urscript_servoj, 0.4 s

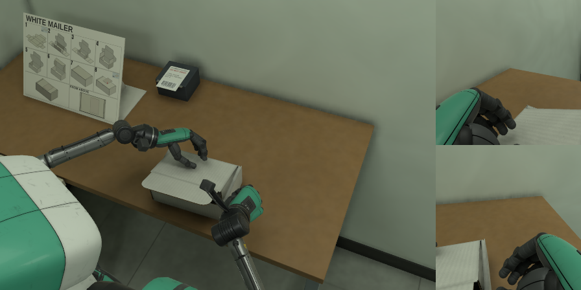R joints 10 42 -27 129 13 -66 88, 468 -125 132, 30 52 -80, 89 -46 3, 10, tips 15 34 125, 21 60 126, 4 59 125, -12 60 121, -28 62 109. L joints 52 38 -60 87 87 -35 1, 554 17 127, -5 -55 -83, -82 50 -28, 21, tips 16 -31 124, 21 -67 125, 4 -66 125, -12 -67 121, -27 -69 109. Torso joints 336. Base. Camera -105 -395 1094, 58 30 -76, 40 -92 -6
servoj([0.1754, 0.7319, -0.4753, 2.2579, 0.2226, -1.1586, 1.5347]) # right
rq_move(228) # right
set_thumb([0.015, 0.034, 0.125]) # right
set_index([0.021, 0.060, 0.126]) # right
set_middle([0.004, 0.059, 0.125]) # right
set_ring([-0.012, 0.060, 0.121]) # right
set_little([-0.028, 0.062, 0.109]) # right
servoj([0.9146, 0.6615, -1.0442, 1.5207, 1.5144, -0.6128, 0.0187]) # left
rq_move(200) # left
set_thumb([0.016, -0.031, 0.124]) # left
set_index([0.021, -0.067, 0.125]) # left
set_middle([0.004, -0.066, 0.125]) # left
set_ring([-0.012, -0.067, 0.121]) # left
set_little([-0.027, -0.069, 0.109]) # left
set_torso([0.336])
set_base([0.000, 0.000, 0.0000])

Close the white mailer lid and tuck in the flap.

servoj([0.3558, 0.7897, -0.5675, 2.2222, 0.4659, -1.2114, 1.2219]) # right
rq_move(227) # right
set_thumb([0.015, 0.035, 0.125]) # right
set_ring([-0.012, 0.059, 0.121]) # right
servoj([0.8789, 0.6621, -1.0490, 1.5188, 1.5137, -0.5889, -0.0060]) # left
rq_move(174) # left
set_thumb([0.015, -0.021, 0.125]) # left
set_middle([0.004, -0.065, 0.125]) # left
set_ring([-0.012, -0.066, 0.122]) # left
set_base([0.000, 0.000, -0.0001])
